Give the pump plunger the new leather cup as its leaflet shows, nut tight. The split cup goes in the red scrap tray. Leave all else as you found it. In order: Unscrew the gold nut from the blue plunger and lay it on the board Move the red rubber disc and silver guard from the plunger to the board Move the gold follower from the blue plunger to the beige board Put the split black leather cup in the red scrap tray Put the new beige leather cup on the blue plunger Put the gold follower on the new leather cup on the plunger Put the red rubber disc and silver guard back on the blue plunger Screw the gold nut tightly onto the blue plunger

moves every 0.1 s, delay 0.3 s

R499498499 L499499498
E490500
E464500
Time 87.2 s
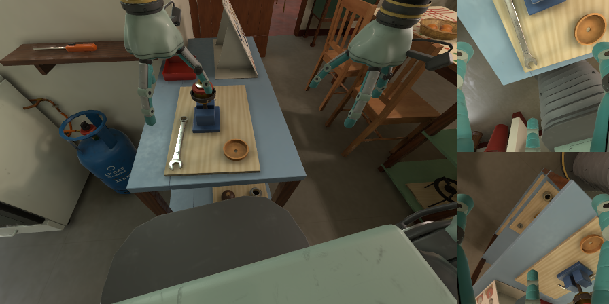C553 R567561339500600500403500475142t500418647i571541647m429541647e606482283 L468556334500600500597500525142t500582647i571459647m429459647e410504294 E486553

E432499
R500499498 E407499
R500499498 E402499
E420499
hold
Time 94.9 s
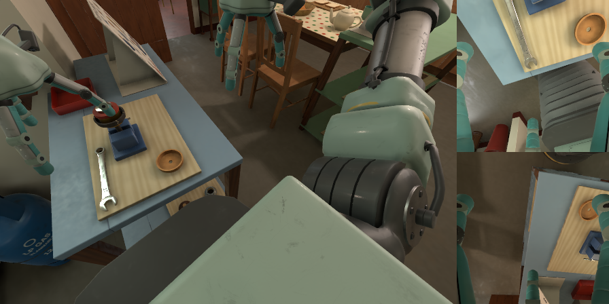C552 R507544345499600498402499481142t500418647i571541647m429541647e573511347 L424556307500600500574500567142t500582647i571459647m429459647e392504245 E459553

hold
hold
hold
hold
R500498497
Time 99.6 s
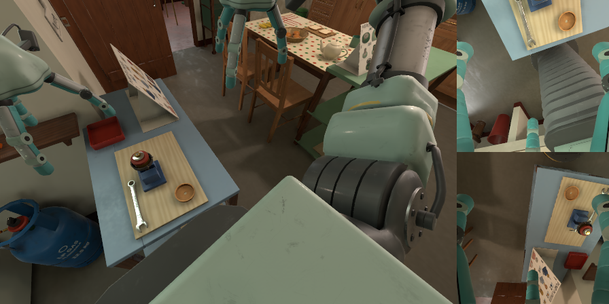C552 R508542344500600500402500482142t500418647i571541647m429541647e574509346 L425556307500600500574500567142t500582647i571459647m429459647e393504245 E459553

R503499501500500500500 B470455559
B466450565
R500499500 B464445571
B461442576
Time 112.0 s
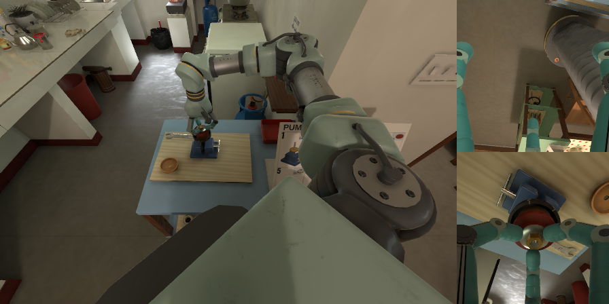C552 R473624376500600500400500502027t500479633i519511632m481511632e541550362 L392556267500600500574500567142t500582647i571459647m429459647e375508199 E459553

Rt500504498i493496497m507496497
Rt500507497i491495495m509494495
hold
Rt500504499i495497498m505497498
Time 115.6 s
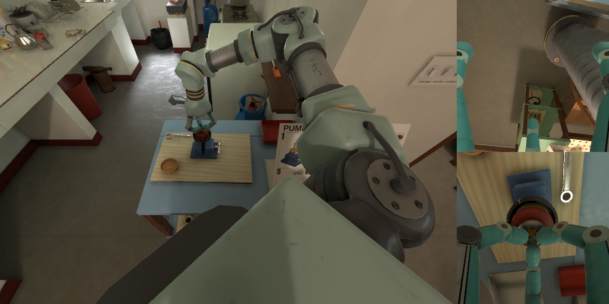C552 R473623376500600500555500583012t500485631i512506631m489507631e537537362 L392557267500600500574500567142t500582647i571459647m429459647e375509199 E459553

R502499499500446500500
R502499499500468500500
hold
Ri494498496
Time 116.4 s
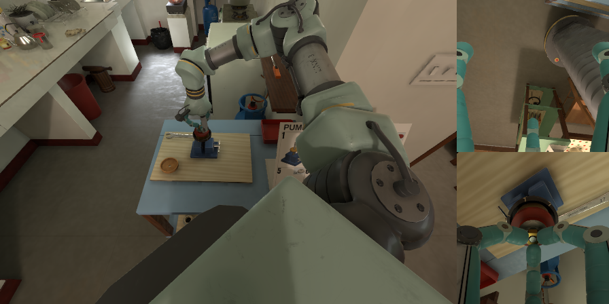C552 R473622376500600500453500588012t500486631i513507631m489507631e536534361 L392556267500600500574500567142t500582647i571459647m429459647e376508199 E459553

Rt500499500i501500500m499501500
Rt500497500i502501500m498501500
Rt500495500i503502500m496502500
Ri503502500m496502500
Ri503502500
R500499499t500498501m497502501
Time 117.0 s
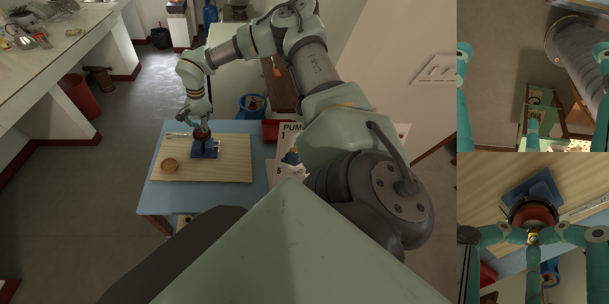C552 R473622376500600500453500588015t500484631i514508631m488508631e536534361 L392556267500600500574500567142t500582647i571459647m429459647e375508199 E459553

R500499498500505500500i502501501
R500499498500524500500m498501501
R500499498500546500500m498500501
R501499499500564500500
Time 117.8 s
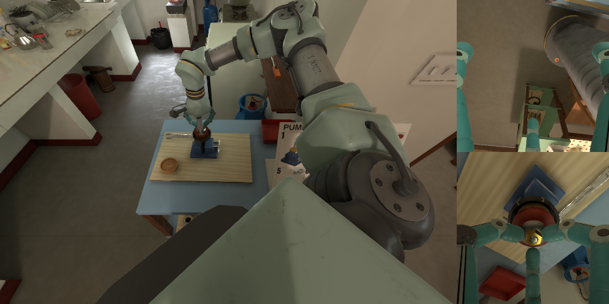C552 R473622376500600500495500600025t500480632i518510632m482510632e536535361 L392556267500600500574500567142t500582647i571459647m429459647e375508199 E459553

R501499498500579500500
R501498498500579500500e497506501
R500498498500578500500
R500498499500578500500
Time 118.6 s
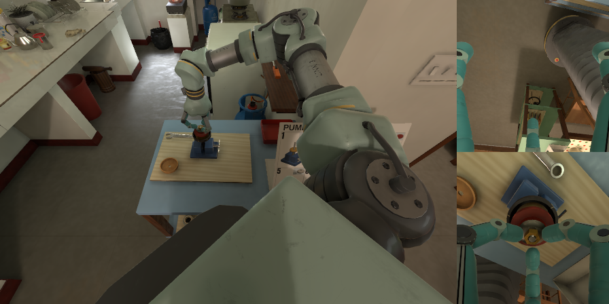C552 R473622376500600500599500512025t500479632i518510632m482510632e538538362 L392556267500600500574500567142t500582647i571459647m429459647e375508199 E459553

R500499498500579500500
R500498499500579500500e496507501
R500498499500579499500
R500498499500578500500
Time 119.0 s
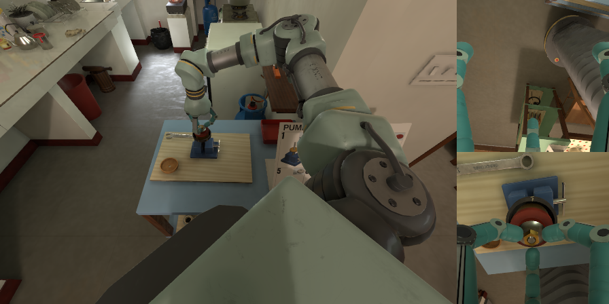C552 R473622376500600500570500429025t500479632i518510632m482510632e539541362 L392556267500600500574500567142t500582647i571459647m429459647e375508199 E459553

R500499499500578500500
R500500499500578500500
R500499499500579500500
R501499499500579500500
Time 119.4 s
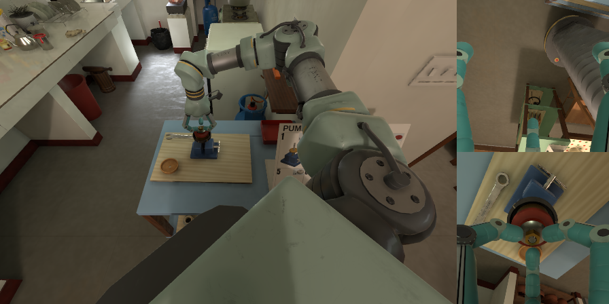C552 R472623376500600500497500400025t500479632i518510632m482510632e539544362 L392557267500600500574500567142t500582647i571459647m429459647e375509199 E459553

R501499499500579500500
R501499499500579500500e498509501
R501499499500573500500
R501499499500554500500
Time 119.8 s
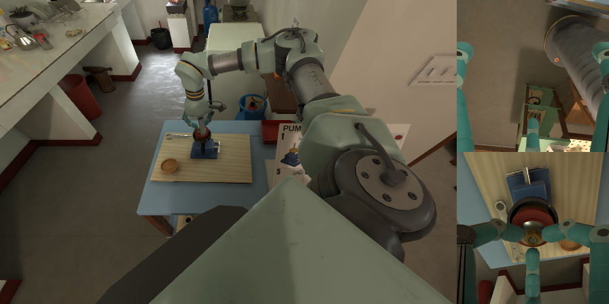C552 R472623376500600500426500433025t500479632i518510632m482510632e540547362 L392557267500600500574500567142t500582647i571459647m429459647e375509199 E459553

R501498499500532500500
hold
hold
hold
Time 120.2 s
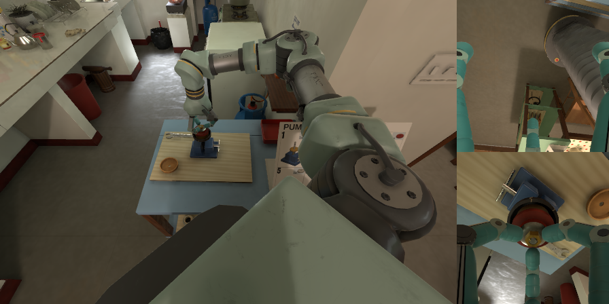C552 R472622376500600500400500492025t500479632i518510632m482510632e541548362 L392556267500600500574500567142t500582647i571459647m429459647e375508199 E459553

hold
Rt500505500i496498500m504498500
hold
Rm504498500
Rt500504500i496498500m504498500
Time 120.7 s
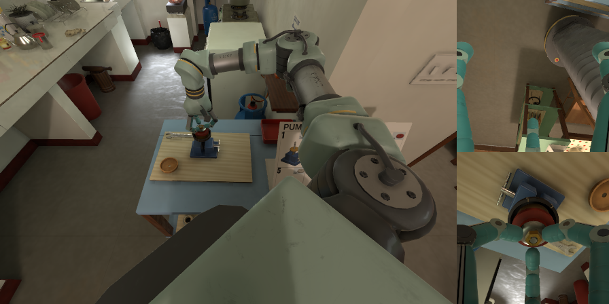C552 R472622376500600500400500504025t500479632i518510632m482510632e541548362 L392555267500600500574500567142t500582647i571459647m429459647e375508199 E459553

Ri496498500m504498500
Rt500503500m504498500
Rt500504500i501500500m500500499
Rt500500499i498499498m503499498
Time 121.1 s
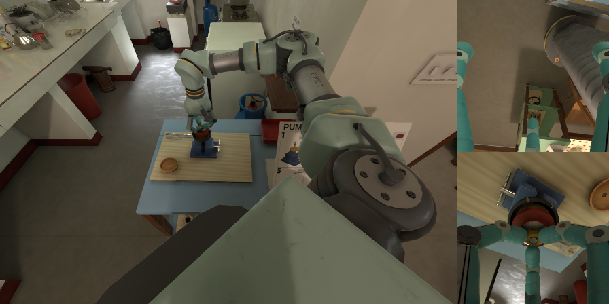C552 R472622376500600500400500504016t500484632i514508632m486508633e541548362 L392555267500600500574500567142t500582647i571459647m429459647e375508199 E459553

Rt500502498i495497497m505497496
hold
R500499498500495500500
R501500498500476500500
R501500498500454500500
R501500499500436500500m505498498
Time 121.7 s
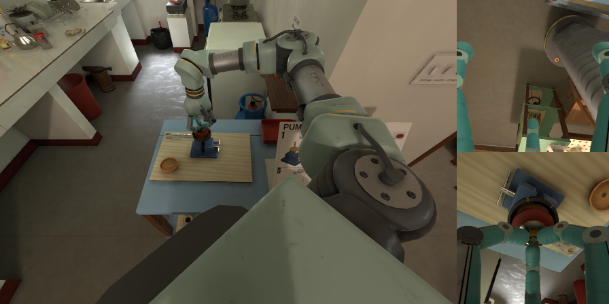C552 R472622376500600500400500504012t500486632i512507632m488507632e541548362 L392555267500600500574500567142t500582647i571459647m429459647e375508199 E459553

R501500499500426500500
R501500499500422500500
R501500498500421500500
R501500498500421500500
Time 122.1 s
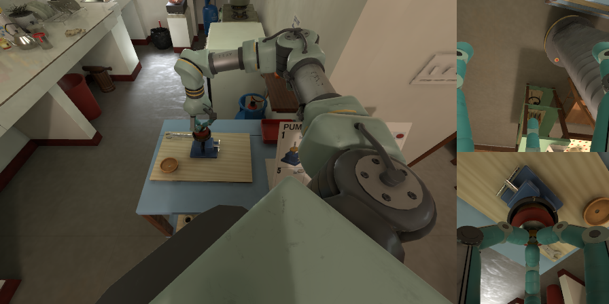C552 R472622376500600500404500471012t500486632i512507632m488506632e540547362 L392555267500600500574500567142t500582647i571459647m429459647e375508199 E459553

R501500498500421500500
R501500498500421500500e491490500
R501500498500421500500
R501500498501421500500
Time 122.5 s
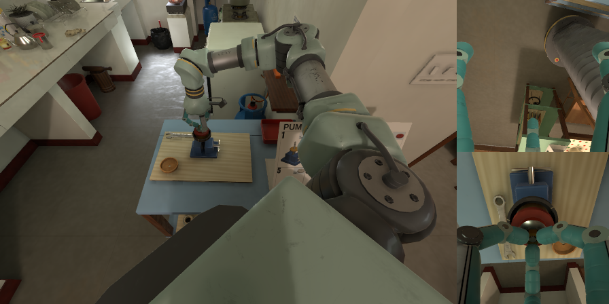C552 R472622376500600500454500411012t500486632i512507632m488506632e540545362 L392555267500600500574500567142t500582647i571459647m429459647e375508199 E459553

R501500499501421500500
R501500499500421500500
R501500499500421500500
R501500499500421500500
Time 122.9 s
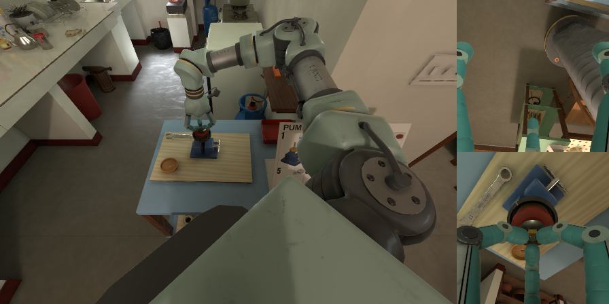C552 R472622376500600500532500405012t500486632i512506632m488506632e539542362 L392556267500600500574500567142t500582647i571459647m429459647e375508199 E459553

R501500499500421500500
R501500499500421500500
R501500499500421500500
R501500499500421500500
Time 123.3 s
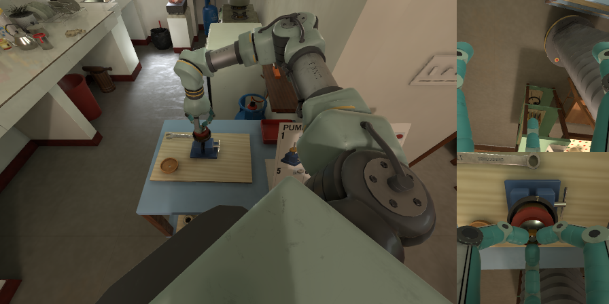C552 R472622376500600500590500457012t500486632i512506632m488506632e538540362 L392556267500600500574500567142t500582647i571459647m429459647e375509199 E459553

R501500499500421500500
R501501499500421500500
R501501499500421500500e493494499
R501501499500421500500
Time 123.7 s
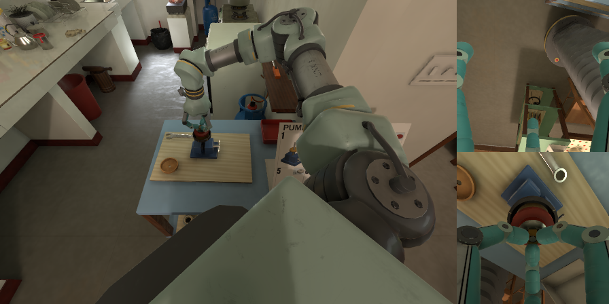C552 R472622376500600500597500526012t500486632i512506632m488506632e537538362 L392556267500600500574500567142t500582647i571459647m429459647e375509199 E459553

R501501498500421500500
R501501498500421500500
R501501498500426500500
R501501498500445500500
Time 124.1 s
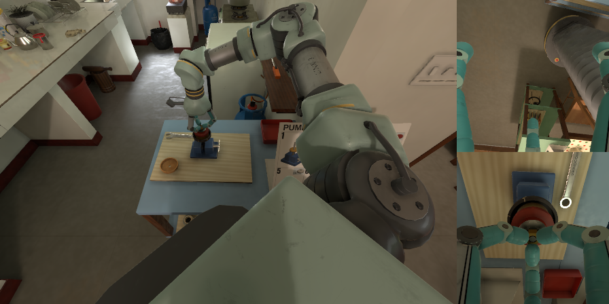C552 R472622376500600500539500592012t500486632i512506632m488506632e536536362 L392556267500600500574500567142t500582647i571459647m429459647e375508199 E459553

hold
hold
hold
hold
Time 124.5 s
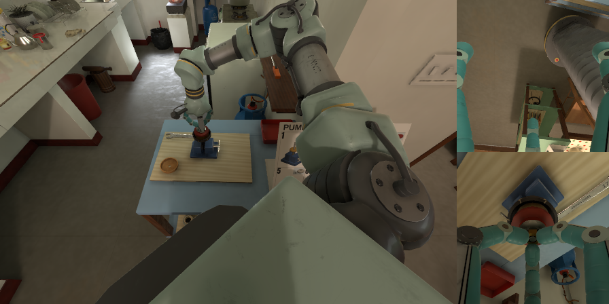C552 R472622376500600500472500596012t500486632i512506632m488506632e536534361 L392556267500600500574500567142t500582647i571459647m429459647e375508199 E459553

Rt500504498i494498496m506498497
R501499499
Rt500505498i493497496m507497496
hold
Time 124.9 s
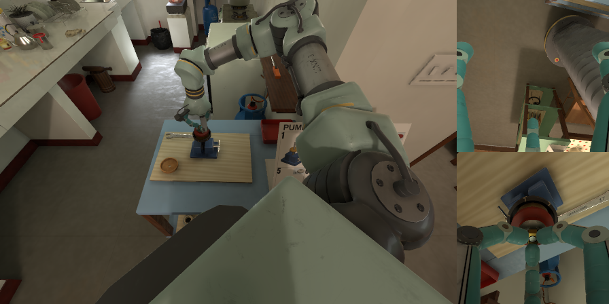C552 R472622376500600500453499589012t500486632i512507632m488506632e536534361 L392556267500600500574500567142t500582647i571459647m429459647e375508199 E459553

hold
R501499499
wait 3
Rt500504497
Rt500502499i497498498m503499498
Rt500499500i501500500m499500500
Rt500498500i502501500m498501500
Rt500496500i503502500m497502500
Rt500495500i504503500m496503500
Rt500495500i505503500m495503500
Rt500496500
hold
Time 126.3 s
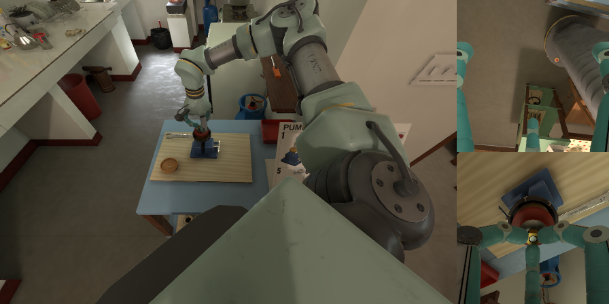C552 R472622376500600500454500589015t500485632i514508632m487507633e536534361 L392556267500600500574500567142t500582647i571459647m429459647e375508199 E459553

hold
hold
R500499499500516500500
R500501498500538500500
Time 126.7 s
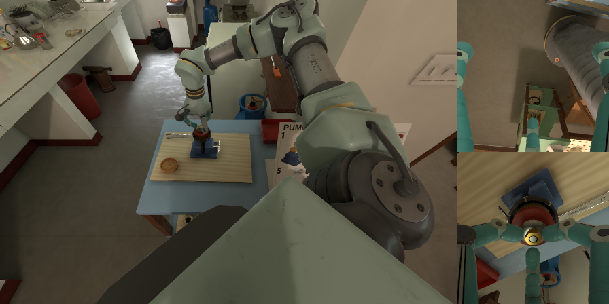C552 R472622376500600500454500589026t500479632i518511632m482510633e536534361 L392556267500600500574500567142t500582647i571459647m429459647e375508199 E459553

R501501498500558500500
R501501498500571500500
R501500499500576500500
R501499499500578500500
R501498499500578500500
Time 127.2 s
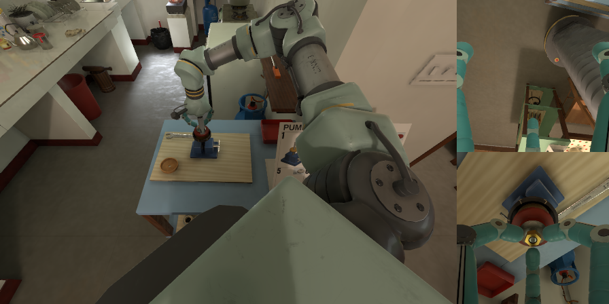C552 R472622376500600500479500598026t500479632i518511632m482510633e536535361 L392556267500600500574500567142t500582647i571459647m429459647e375508199 E459553

R501499499500579500500
R501498499500579500500
R501498499500579500500
R501498499500579500500e497506501
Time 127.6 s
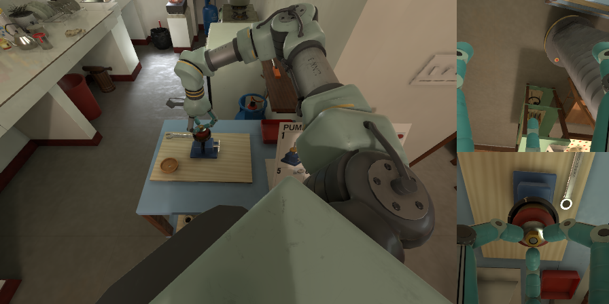C552 R472622376500600500554500584026t500479632i518511632m482510633e537537362 L392556267500600500574500567142t500582647i571459647m429459647e375508199 E459553

R501499499500579500500
R500498499501579500500
R501499499501579500500
R501499498500579500500
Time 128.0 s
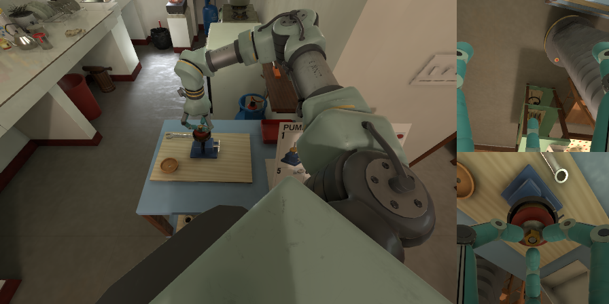C552 R473622376500600500598500519026t500479632i518511632m482510633e538539362 L392556267500600500574500567142t500582647i571459647m429459647e375508199 E459553

R501499498500579500500
R501499499500578500500
R501499499500578500500
R500499499500578500500
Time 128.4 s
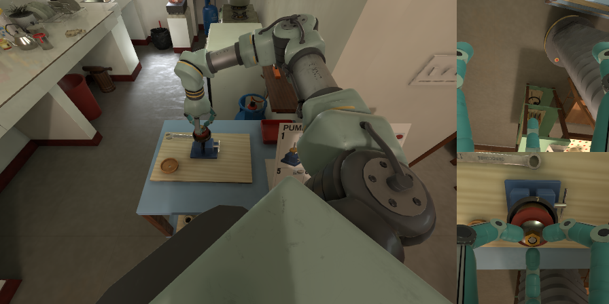C552 R473623376500600500581500442026t500479632i518511632m482510633e538541362 L392556267500600500574500567142t500582647i571459647m429459647e375509199 E459553

R500499499500579500500e499508500
R501499499500579500500
R501498499500579500500
R501498499500579500500
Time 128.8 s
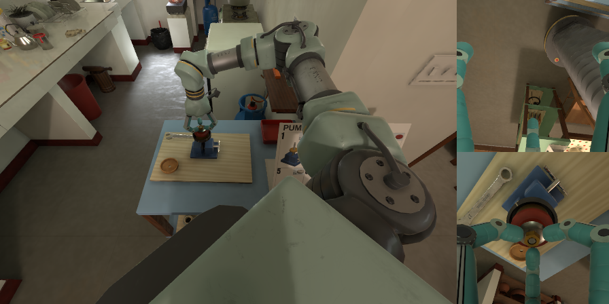C552 R472623375500600500514500401026t500479632i518511632m482510633e539544362 L392556267500600500574500567142t500582647i571459647m429459647e375509199 E459553

R501498499500579500500
R501499499500579500500
R501499499500578500500
R500499499500563500500
